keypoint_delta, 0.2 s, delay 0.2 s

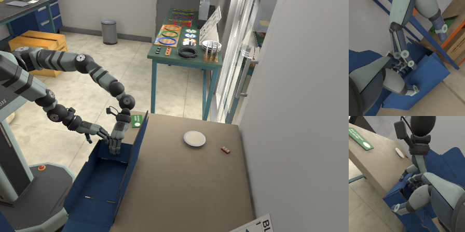R -257 724 703, 25 97 0, 97 -25 -1, 66, tips 12 0 104, 17 80 105, 3 78 105, -11 79 102. L -183 745 684, -3 98 -21, 15 22 97, 49, tips 13 -9 105, 18 -70 105, 4 -70 105, -10 -71 102. Base. Camera 1628, 6 62 78, 100 -9 0

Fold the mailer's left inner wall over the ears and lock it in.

R505511499493498498486508498t500500500i500494501m500500500r500500500 L502505494499498508500506516t500499500i500500500r500500500 B500500500
